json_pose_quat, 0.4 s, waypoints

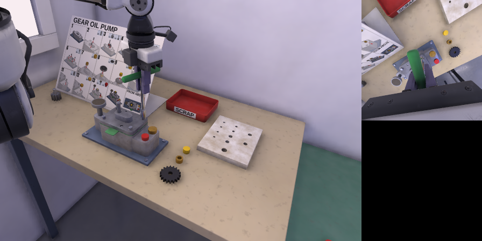R 622 19 190, 1 -1 -100, -31 -95 1, 16. Base. Camera 124 -336 517, 74 34 -58, 46 -88 7
{"arm": {"position": [0.622, 0.019, 0.190], "rotation": [0.004, 0.988, -0.155, 0.008], "gripper": 0.016}, "base": [0.000, 0.000, 0.000]}

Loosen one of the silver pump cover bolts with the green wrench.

{"arm": {"rotation": [0.004, 0.993, -0.117, 0.008], "gripper": 0.000}}
